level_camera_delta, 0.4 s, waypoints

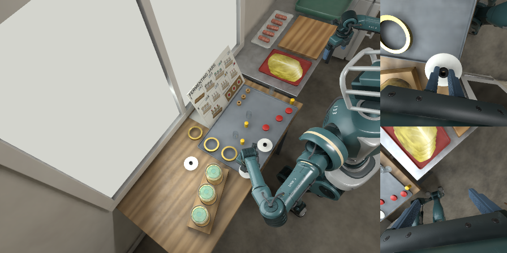R 595 1115 1004, 0 100 0, 88 0 47, 110. L 85 1312 444, 0 100 0, 77 0 -64, 20. Base. Camera 1400, -14 87 48, 99 16 0

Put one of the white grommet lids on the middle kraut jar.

R500500500 L410423409500500500490 B500500500
